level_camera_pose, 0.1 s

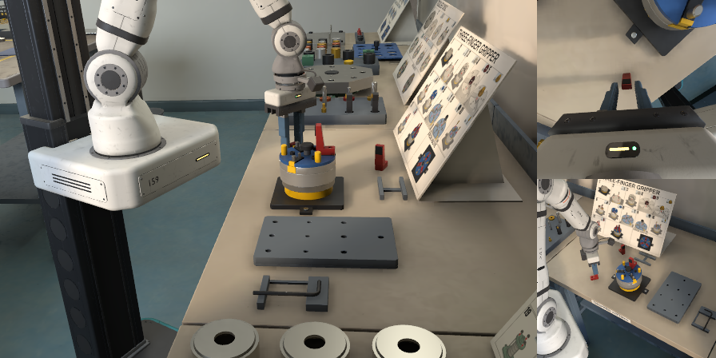R 32 406 1173, 0 100 1, -77 0 -64, 29. Base. Camera 468, -2 39 92, 100 5 0
R508602543500600501423500436029 B500500500

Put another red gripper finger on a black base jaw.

R508605543
